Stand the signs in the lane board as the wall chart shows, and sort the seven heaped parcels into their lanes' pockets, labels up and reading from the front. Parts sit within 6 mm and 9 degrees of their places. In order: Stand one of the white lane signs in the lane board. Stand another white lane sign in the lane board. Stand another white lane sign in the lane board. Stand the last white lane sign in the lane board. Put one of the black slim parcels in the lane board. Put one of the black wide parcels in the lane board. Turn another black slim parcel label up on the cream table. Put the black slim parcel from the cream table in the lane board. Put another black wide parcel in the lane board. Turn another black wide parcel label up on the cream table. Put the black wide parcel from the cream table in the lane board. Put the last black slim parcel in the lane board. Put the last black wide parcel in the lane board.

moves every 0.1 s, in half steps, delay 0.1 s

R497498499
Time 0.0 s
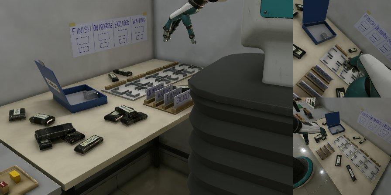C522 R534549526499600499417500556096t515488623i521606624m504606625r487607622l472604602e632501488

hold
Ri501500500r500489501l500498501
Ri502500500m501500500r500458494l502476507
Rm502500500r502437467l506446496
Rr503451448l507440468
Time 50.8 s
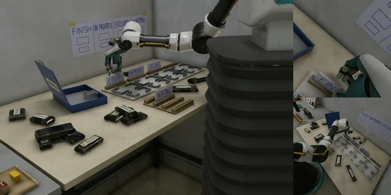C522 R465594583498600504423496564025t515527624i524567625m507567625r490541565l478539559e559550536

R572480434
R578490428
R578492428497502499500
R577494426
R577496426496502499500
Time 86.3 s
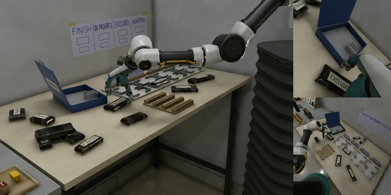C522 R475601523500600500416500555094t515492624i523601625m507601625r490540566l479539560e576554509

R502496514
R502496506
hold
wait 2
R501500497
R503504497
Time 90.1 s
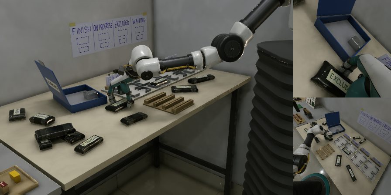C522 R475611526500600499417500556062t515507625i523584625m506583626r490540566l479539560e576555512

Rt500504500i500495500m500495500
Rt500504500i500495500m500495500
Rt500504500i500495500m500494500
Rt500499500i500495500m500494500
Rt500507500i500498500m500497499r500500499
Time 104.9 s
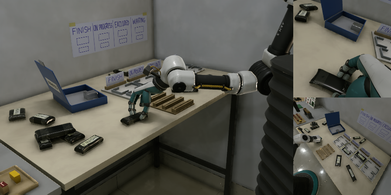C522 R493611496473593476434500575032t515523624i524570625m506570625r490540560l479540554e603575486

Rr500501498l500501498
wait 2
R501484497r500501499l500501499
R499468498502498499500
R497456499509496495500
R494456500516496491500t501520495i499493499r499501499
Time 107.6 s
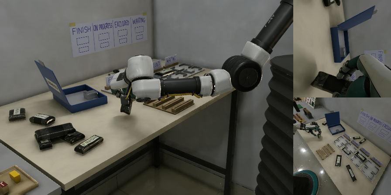C522 R484594501522574564410490542030t515524624i524566625m505570626r490543556l478542551e575564464

R492502500528490483500
R492502502528490481500
R492500502528490483500
R492500502526492483500
R494502502523492487500
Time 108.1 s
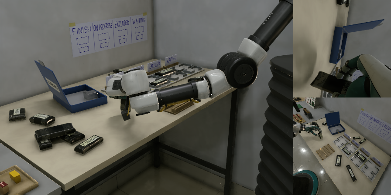C522 R481595502525553581406495533030t515524624i524566625m505570626r490543556l478542551e571561463

R496500501519494488500
R498502501517494488500
R498502501514496491500
R500508500509496495500
R502514499t499520495m501486495
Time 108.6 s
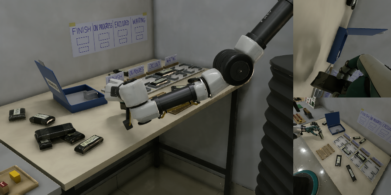C522 R480596503526538589404500528030t515524624i524566625m505570626r490543556l478542551e568559462

R502510499
hold
hold
hold
hold
hold
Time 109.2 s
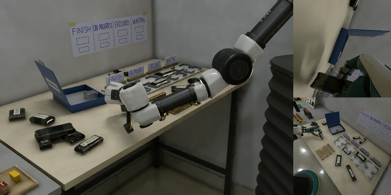C522 R480598503525537589404500527030t514523624i524565625m507570626r490543556l478542551e567558463

R504494499502500499500t502521495i499496499
hold
hold
hold
R501496497498500501500
R501496497492500502500
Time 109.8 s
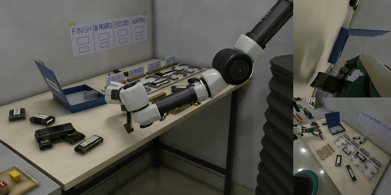C522 R480597503525536590404500527030t515523624i524566625m507571626r490543556l478542551e567558463

R501496497487500504500
R502498499485500505500
R503500501485500505500
R503502501489500505500
R502502499
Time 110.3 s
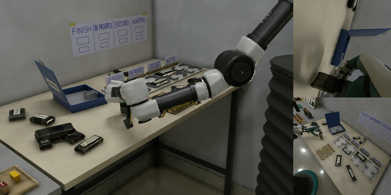C522 R480598503524546585404500527030t515523624i524566625m507571626r490543556l478542551e569560463

R504504499
R504504499
hold
Rt503520494m499486494
R502496499
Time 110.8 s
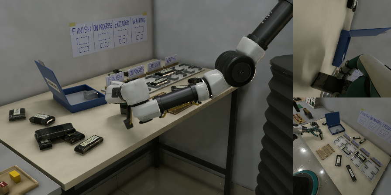C522 R480600503523548585404499527030t514524624i523566625m507571626r490543556l478542551e569560463

hold
hold
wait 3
Rt501511497i500497499m499492497
Rt500501500i500499500m500499500
Rt500498500i500502500m500502500
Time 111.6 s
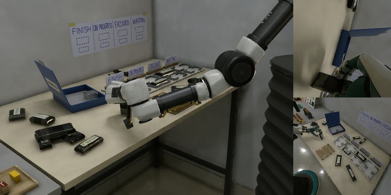C522 R480599503523548585404499527030t515523624i524566625m506571625r490543556l478542551e569560463

Rt500496500i500505500m501504500
Rt500492500i500512500m500509500r500499502l500499501
Rt500490500i500513500m500510499r500499504
Rt500494500m499506499l501498505
Ri500504500m500501500r500499506l500500504
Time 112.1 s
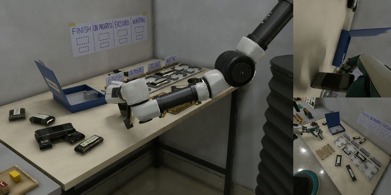C522 R480600503523548585404499527052t515513624i524579625m507582625r490541559l478541552e569560463

Rl500499503
Rr500499505l500500502
Rr500500502
Rr500500502l501500502
hold
hold
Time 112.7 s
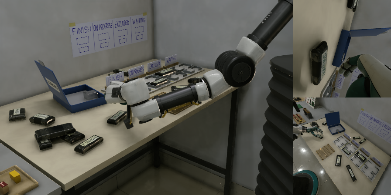C522 R480600503523548585404499527054t515512624i524581625m507581625r490540566l479540558e569560463

R501494497496502501500l500499501
R501494496490502503500
R500492494481504506500l500500501
R500492492475504508500
R498490492470504511500
R498490492468504512500
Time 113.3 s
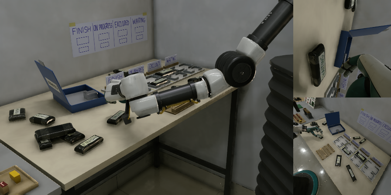C522 R480599502524557579404499529054t515512624i524581625m507581625r490540566l479539560e570560463

R498488492466506513500
R498490492466506513500
R498490492466506513500
R498492492464506513500
R498490492464506513500
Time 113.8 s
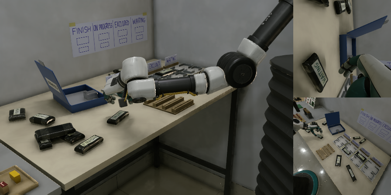C522 R478599500520578559406498534054t515512624i524581625m507581625r490540566l479539560e571562466

R498492494464506513500
R498490492466504513500
R498492492466504513500
R498494492466506513500
R498500494466506513500
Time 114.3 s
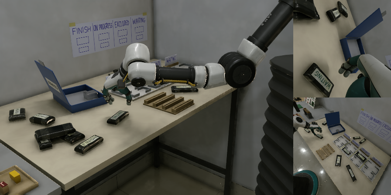C522 R477598498512594533407499538054t515512624i524581625m507581625r490540566l479539560e573563470

R498508494466506513500
R498516494468504512500
R498524494473504513500
R499526496478504511500
R501534496485504507500
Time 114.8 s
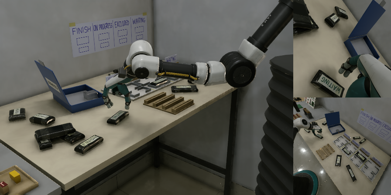C522 R476602496504600507409500542054t515512624i524581625m507581625r490540566l479539560e575565477

R501538497491502505500
R501536497
R502526499
hold
hold
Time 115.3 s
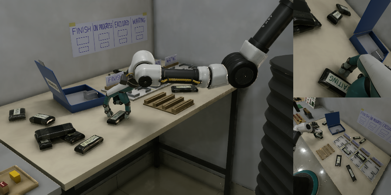C522 R475610495500600499410500543054t515512624i524581625m507581625r490540566l479539560e577566478

R501496497
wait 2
R502496499t500505500i500495500m500495500
hold
Rt500505500i500495500m500495500
Rt500504500i500496500m500495500
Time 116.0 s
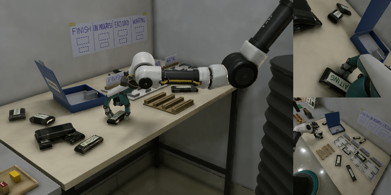C522 R475611495500600500410500543047t515516624i524577625m507577625r490540566l479539560e577566478

Rt500503500i500496500m500495500
Rt500503500i500496500m500495500
Rt500503500i500496500m500495500
Rt500504500i500496500m500495500
Rt500499500i500496500m499500500
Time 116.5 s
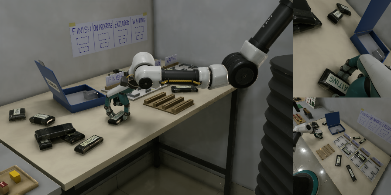C522 R475611495500600500410500543036t515520624i524571625m507570626r490540566l479539560e578566478

Rt500504500i500499500m499498499
Rt501513498i499496499m500494498r500500497l500500498
Rt502522495i499493498m500490496l501500497
Rt502522494i499491497m500489496r500500497
Rt502522494i499489497m499488496r500500497l501501497
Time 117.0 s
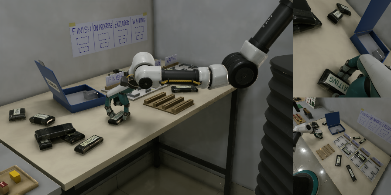C522 R475611495500600500410500543033t515522624i524570625m506569625r490540564l479539558e578566478

Rr500500497
Rr500500497l500500498
Rr500501497l500500498
R501494497
R503484497r500501497l500501498e498488501
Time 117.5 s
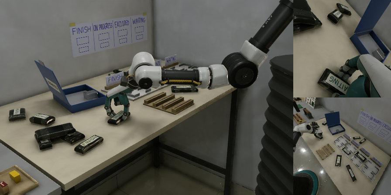C522 R475611495500600500410500543032t515522624i524569625m506569625r490540560l479540554e578566478

R501466497e498470501
R502448499e499454503
R502440499i499490498r500501499l500501499e499448503
R504442499e499448503
R504450499e498450501
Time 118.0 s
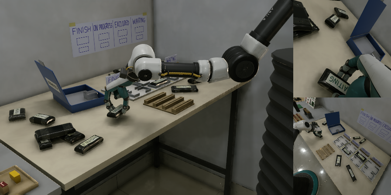C522 R475603495500600500410500543032t515522624i524569625m506569625r490542557l478541552e577560478

R504464499e500450500
hold
hold
R501500497
hold
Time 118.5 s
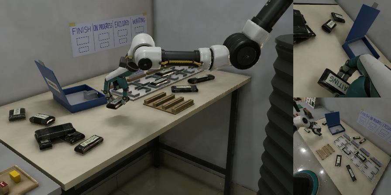C522 R476596495500600500410500543032t515522624i524569625m506569625r490542557l478542551e578550478

hold
hold
R507494502500496500500t500521494r500501499
R512494505500492500500
R518494511500486500500
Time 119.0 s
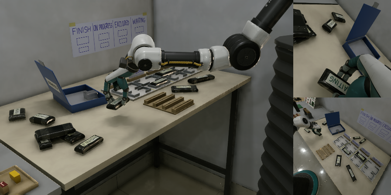C522 R476596495500600500410500543032t515522624i524569625m506569625r490542556l478542551e578551478

R523496514500482500500
R529496518500476500500
R534496521500470500500
R537496524500466500500
R537496526500464500500
